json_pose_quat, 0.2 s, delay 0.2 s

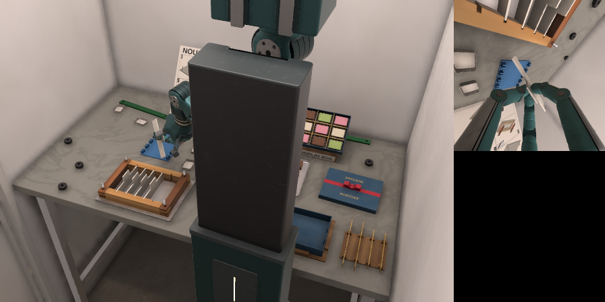R 202 408 125, 21 70 -69, 3 70 71, 1, tips 0 -7 152, 10 6 153, -7 4 152. Base. Camera -785 -247 1012, 71 31 -63, 40 -92 0
{"arm": {"position": [0.202, 0.408, 0.125], "rotation": [0.089, 0.053, 0.917, 0.384], "gripper": 0.001, "thumb": [0.000, -0.007, 0.152], "index": [0.010, 0.006, 0.153], "middle": [-0.007, 0.004, 0.152]}, "base": [0.000, 0.000, 0.000]}

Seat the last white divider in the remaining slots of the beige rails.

{"arm": {"position": [0.173, 0.394, 0.125], "rotation": [0.159, -0.219, 0.908, 0.321], "gripper": 0.000, "thumb": [0.000, 0.001, 0.149], "index": [0.001, 0.001, 0.148], "middle": [0.001, -0.001, 0.147]}}
